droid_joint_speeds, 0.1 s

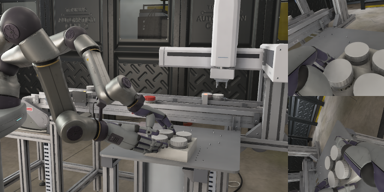R joints 4 59 113 -37 -57 110, 649 -88 112, 39 91 11, 77 -26 -58, 24, tips 61 114 82, 33 159 106, 6 150 129, -20 143 122. L joints -18 71 83 -104 41 153, 712 9 24, 24 -23 -94, -74 -67 -2, 106, tips 15 13 135, 29 -121 135, 5 -113 137, -18 -115 133. Camera 722 -1013 378, -7 98 -18, 100 7 1

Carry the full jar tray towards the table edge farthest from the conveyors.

[0.14, -0.17, 0.19, -0.14, -0.02, 0.00, 0.71, 0.000, 0.000, 0.000, 0.000, 0.000, 0.000, 0.000, 0.068, -0.071, -0.005, 0.047, -0.052, 0.00, -0.01, 0.00, 0.02, 0.00, -0.02, 0.00, -0.006, 0.066, -0.039, 0.001, -0.049, -0.046, 0.000, -0.034, -0.026, 0.000, -0.032, -0.024]
